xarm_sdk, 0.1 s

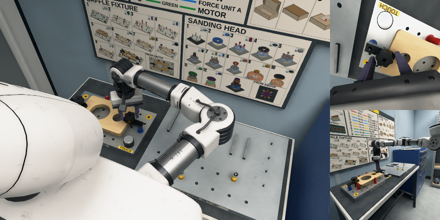R 673 192 102, 0 0 -100, -57 82 0, 48. Base. Camera 97 -208 887, 62 27 -74, 39 -92 0
arm.set_servo_cartesian([672.9, 191.9, 101.9, 179.9, 0.0, -145.1])
arm.set_gripper_position(374)
base.move(0.0, 0.0, 0.0)

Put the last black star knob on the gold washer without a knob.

arm.set_servo_cartesian([673.6, 191.6, 101.9, 179.9, 0.0, -123.8])
